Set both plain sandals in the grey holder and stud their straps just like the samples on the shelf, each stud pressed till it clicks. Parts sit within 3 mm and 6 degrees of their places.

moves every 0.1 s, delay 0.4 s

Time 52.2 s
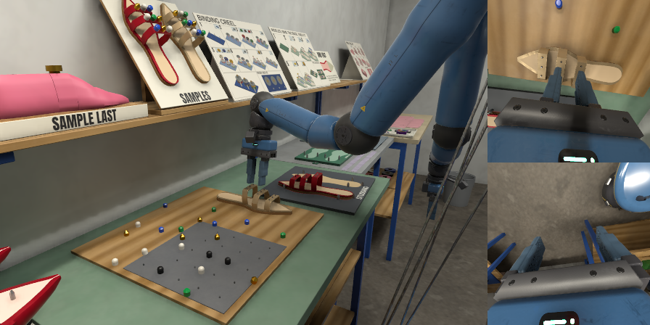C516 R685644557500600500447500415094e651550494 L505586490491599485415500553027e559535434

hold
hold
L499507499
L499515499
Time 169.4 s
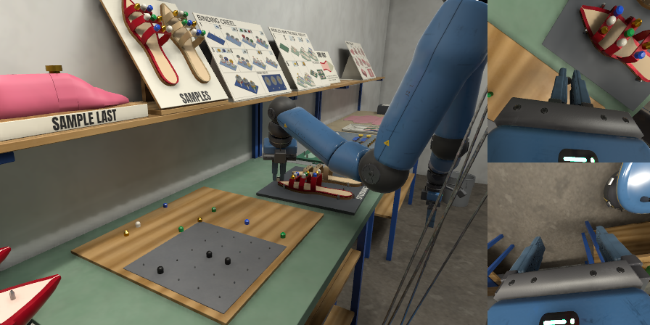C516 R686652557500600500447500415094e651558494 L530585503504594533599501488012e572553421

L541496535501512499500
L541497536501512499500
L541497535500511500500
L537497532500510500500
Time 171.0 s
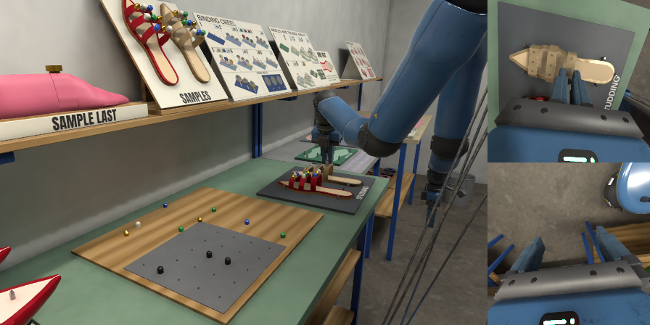C516 R686652557500600500447500415094e651558494 L575585541516594530586501450012e580542446

L500505500
L500504500
hold
hold
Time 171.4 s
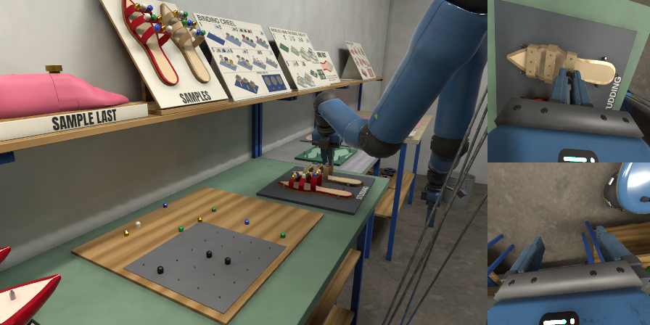C516 R686652557500600500447500415094e651558494 L575587541516594530586501450012e580542446

L500501501
L500500501
L500499501
hold
hold
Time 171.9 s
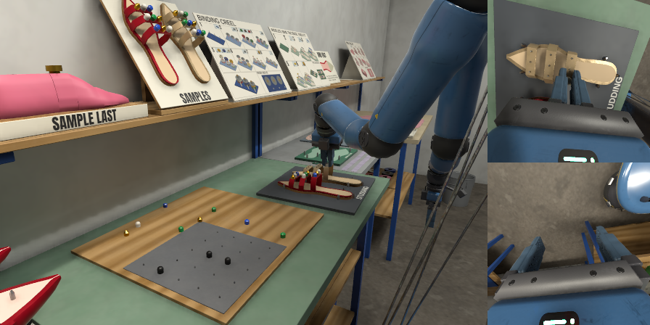C516 R686652557500600500447500415094e651558494 L575587541516594530586501450012e580542446

hold
hold
hold
hold
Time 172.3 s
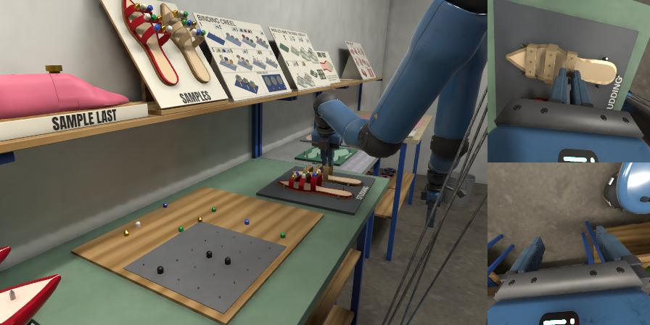C516 R686652557500600500447500415094e651558494 L575587541516594530587501450012e580542446

L500499500
hold
hold
hold
L500499500500500500514
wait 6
L500500499
L498495497
L495486494
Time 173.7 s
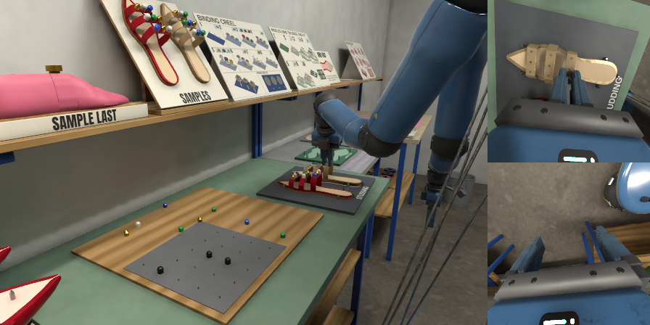C516 R686652557500600500447500415094e651558494 L575587541516594530587501450023e580542446

L487484485
L477491473
L469498464
L465501459
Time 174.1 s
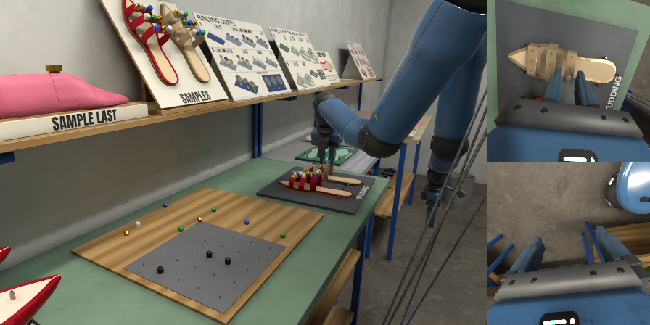C516 R686652557500600500447500415094e651558494 L573583540516594530586501450026e579542445

L464502459
L464502460
L464503460
L464506459
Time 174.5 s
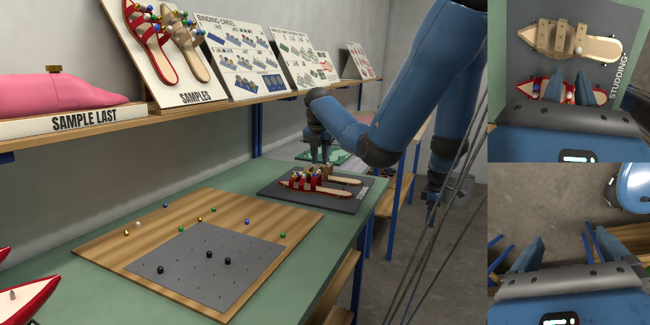C516 R686652557500600500447500415094e651558495 L561582526516594530587501450026e576548435

L464508459
L463508459
L464508461
L465509462
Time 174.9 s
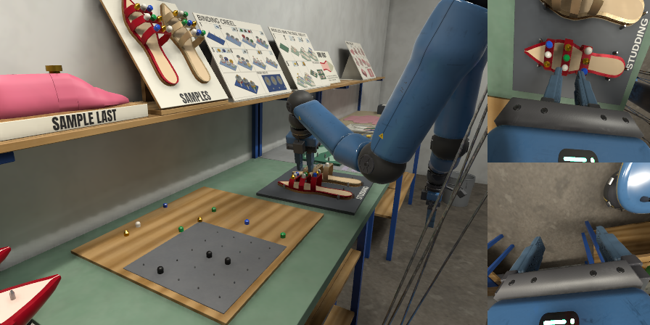C516 R686652557500600500447500415094e651558495 L545583508517594530586501450026e573552424

L465510462499500500500
L464511461
L464512460
L465511460
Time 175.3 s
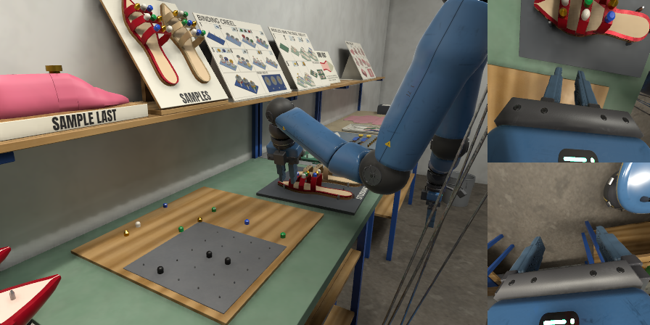C516 R686652557500600500447500415094e651558495 L527588488517594530586501450026e571554416

L466510461
L468509464
L474510472
L483510481
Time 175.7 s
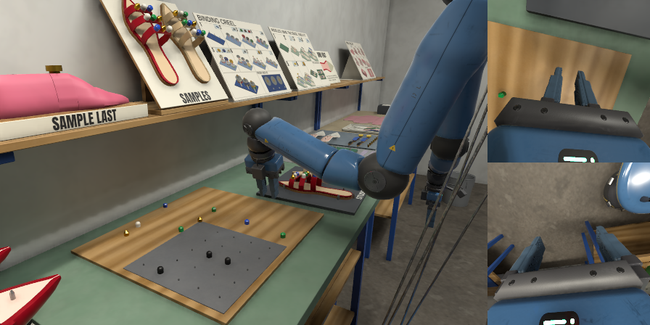C516 R686652557500600500447500415094e651558495 L512593471517594530586500450026e567554411

L491508490
L497503496
hold
hold
